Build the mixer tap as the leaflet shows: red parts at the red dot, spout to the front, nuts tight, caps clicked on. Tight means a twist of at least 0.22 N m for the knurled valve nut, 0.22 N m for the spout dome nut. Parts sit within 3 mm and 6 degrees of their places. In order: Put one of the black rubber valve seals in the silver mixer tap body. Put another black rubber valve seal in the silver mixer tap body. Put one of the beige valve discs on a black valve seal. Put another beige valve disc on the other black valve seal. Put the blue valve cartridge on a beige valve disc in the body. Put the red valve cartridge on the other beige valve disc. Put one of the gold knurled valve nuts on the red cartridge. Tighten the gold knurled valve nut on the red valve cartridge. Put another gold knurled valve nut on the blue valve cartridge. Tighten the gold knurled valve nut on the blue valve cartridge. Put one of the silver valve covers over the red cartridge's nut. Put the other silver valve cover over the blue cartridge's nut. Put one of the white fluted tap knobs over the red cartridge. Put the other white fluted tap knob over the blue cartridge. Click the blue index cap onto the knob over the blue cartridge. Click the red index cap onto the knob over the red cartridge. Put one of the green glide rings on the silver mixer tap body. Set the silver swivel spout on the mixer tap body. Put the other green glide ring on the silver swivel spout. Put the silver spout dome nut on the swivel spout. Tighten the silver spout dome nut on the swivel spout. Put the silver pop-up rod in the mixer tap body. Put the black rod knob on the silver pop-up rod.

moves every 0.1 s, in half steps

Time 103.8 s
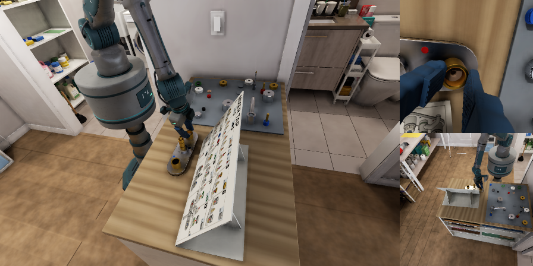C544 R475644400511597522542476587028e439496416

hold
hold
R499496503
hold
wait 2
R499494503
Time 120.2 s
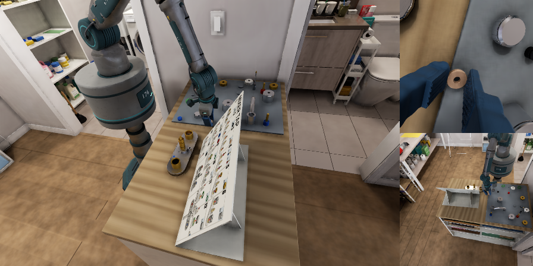C544 R498648420506597524523475594022e454502429

R485450492500502500500
R473448484
R462452473
R453458467
R448462463500502500500
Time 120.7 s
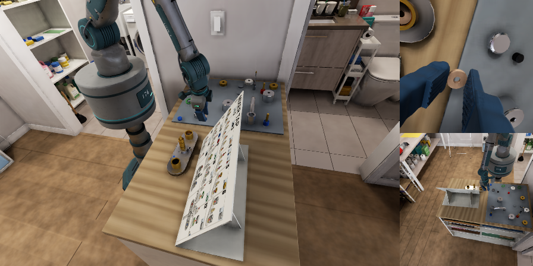C544 R491635414506597524524475594022e445492429

R446462464
R447466462
R449470458498500502500
R454478451
R459482444498502500500
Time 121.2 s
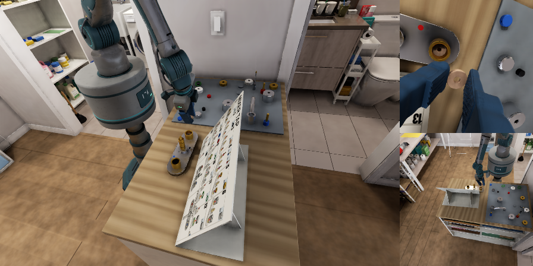C544 R479628404507597524525475594022e434486425

R462490439
R463492437
R465496437
R467496437
R470500434500502502500
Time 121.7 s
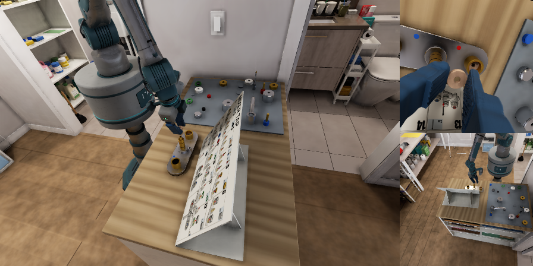C544 R468626385507597524526475593022e428488417

R474504433
R480510432498502500500
R486514433
R493520438
R496528446
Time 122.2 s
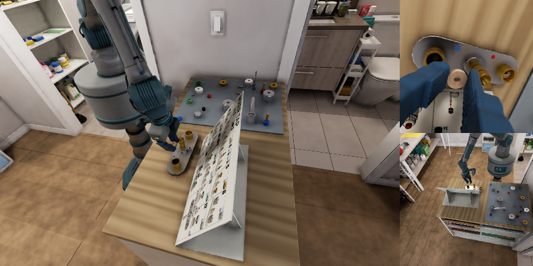C544 R464630367507597524527475593022e426496406

R498536466498502500500
R499538484
R499534496
R498526500
R498516502
